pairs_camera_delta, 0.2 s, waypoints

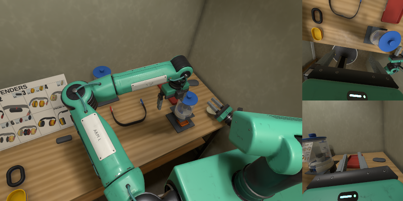R 361 5 1151, -66 -70 25, 71 -49 50, 33. L 88 9 869, -10 63 77, 88 -31 37, 110. Base. Camera 995, 10 -63 -77

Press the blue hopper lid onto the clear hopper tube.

R: position x=+0 y=+0 z=+0 | L: position x=-2 y=+1 z=-1 rotation rx=-0.3 ry=-0.1 rz=+0.1 | base forward=+0 left=+0 turn_left=+0.0
